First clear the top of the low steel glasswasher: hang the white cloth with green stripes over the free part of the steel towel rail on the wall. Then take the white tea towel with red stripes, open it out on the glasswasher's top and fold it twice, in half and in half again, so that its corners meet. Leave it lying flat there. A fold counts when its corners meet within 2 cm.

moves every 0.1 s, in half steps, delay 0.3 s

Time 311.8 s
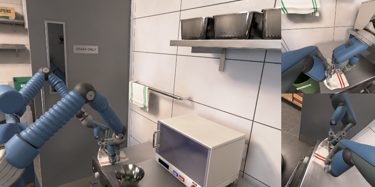C513 R457705574503599490468510594004t527560698i537591700m506591699r478591694e431556489 L437687596521587455414494449000t525438699i536417701m507419699r478419693e316554632

R546506454i499501500 L507502493516500511500
R544506455e523516491 L509504492518500511500
R546506456 L508506488516502509500e570466421
R546504456i500501500 L509510486514502507500e567476427
R546504456 L511514482512500508500e564488440
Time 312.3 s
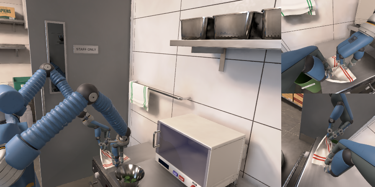C513 R466705566503600491468509594004t527560698i537592700m507590699r478591694e437557483 L438688596515592465415494448000t525438699i536417701m507419699r478419693e327544618

R546504456i500500501 L512518479511500506500e561498449
R547504458 L513518475509500506500e558502454
R549504458i501499500 L512518477509500504500e557504456
R543506459 L512516477507500505500e551506459
R540506464 L509514482507500503500e544506465
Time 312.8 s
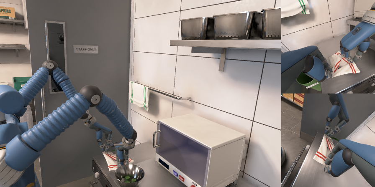C513 R476705558502600491468509594004t527560698i537591700m507590699r478591694e441558478 L440692593509596474415493448000t525438699i536417701m507419699r478419693e339540604

R529506472 L506510487507500503500e535506473
R520506478i499497499 L503504493e527506480
R513506485 L500500498e518506488
Ri499495499
hold
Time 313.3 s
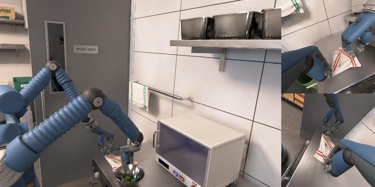C513 R484705551502600491468509594005t527560698i538593701m507590699r478591694e445559475 L443696589506598479415494447000t525437699i536417701m507419699r478419693e347540597

Ri499494498
Ri499494498
Ri499494498 L496498501
Ri500496499 L496502499502500502500
R501502494 L498506498505500503500
